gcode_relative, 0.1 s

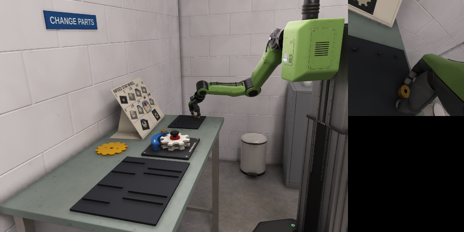R 439 -502 23, -18 -8 -98, 42 -91 0, 24, tips 15 20 124, 15 74 126, 6 43 74, -10 40 66. Base. Camera 717 1096 512, -8 -95 -29, -99 10 -5

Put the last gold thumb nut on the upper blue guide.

G91 G1 X0.0 Y0.0 Z0.0 A0.0 B0.0 C0.0 S5.9
M100 (index) 1.0 -0.7 0.1
